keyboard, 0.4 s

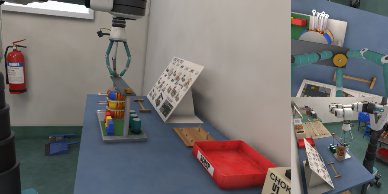R -119 180 994, 0 100 0, 7 0 100, 34, tips 0 -23 199, 20 12 199, -20 11 199. Base. Camera 373, 2 27 96, 100 -9 0

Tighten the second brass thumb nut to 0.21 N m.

> e29 x25 thumb 0 11 1 index -9 -6 1 middle 10 -5 0
